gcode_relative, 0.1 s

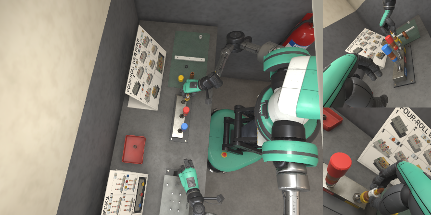R 456 -82 159, 4 3 -100, 100 0 4, 10, tips 15 33 124, 24 58 125, 6 59 124, -10 43 55, -22 42 51. L 417 304 208, 14 -38 -91, -32 86 -41, 37, tips 15 -21 124, 24 -73 125, 6 -73 125, -10 -41 66, -21 -40 59. Base. Camera 493 336 1281, 8 -28 -96, -99 -13 -5

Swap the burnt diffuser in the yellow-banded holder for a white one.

T1 G91 G1 X0.0 Y0.0 Z0.0 A0.0 B0.0 C0.0 S11.6
T2 G91 G1 X0.0 Y0.0 Z0.0 A0.0 B0.0 C0.0 S37.3
